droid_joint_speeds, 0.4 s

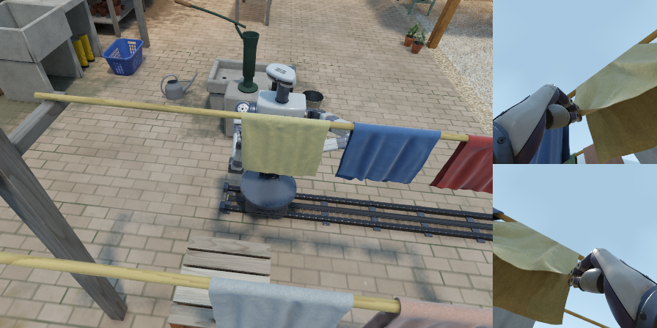R joints 46 1 -9 115 -6 -19 14, 608 -137 1219, 95 18 25, -24 -4 97, 0, tips 15 44 125, 22 52 126, 5 49 126, -13 47 122, -28 49 109. L joints 110 41 -100 114 -38 -81 107, 608 119 1226, 97 0 25, 25 0 -97, 0, tips 16 -44 125, 22 -53 127, 5 -50 127, -12 -47 122, -28 -49 109. Torso joints 497. Base. Camera 1550 -95 2065, -69 -4 -72, -11 99 4

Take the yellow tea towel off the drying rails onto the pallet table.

[0.34, 0.17, -0.22, 0.39, -0.11, -1.36, 0.17, 1.00, 0.000, 0.000, 0.000, 0.000, 0.000, 0.000, 0.000, 0.000, 0.000, 0.000, 0.000, 0.000, 0.000, 0.000, 0.000, 0.27, 0.12, 0.22, 0.37, 1.02, 0.00, -0.44, 1.00, 0.000, 0.000, 0.000, 0.000, 0.000, 0.000, 0.000, 0.000, 0.000, 0.000, 0.000, 0.000, 0.000, 0.000, 0.000, 0.001, 0.000, 0.000, 0.000]
